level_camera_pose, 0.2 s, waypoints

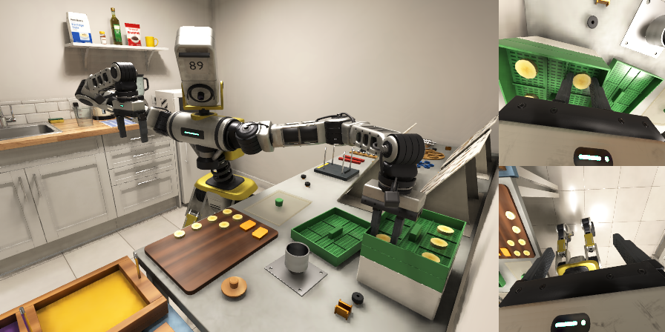R -400 224 896, 0 100 0, -83 0 55, 110. L 308 360 513, 0 100 0, -71 0 70, 31. Base. Camera 486, 0 35 94, 100 0 0
R400556474500600500417500555110 L577590378500600500429500570031 B500500500

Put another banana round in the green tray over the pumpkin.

L577590378500600500429500570046
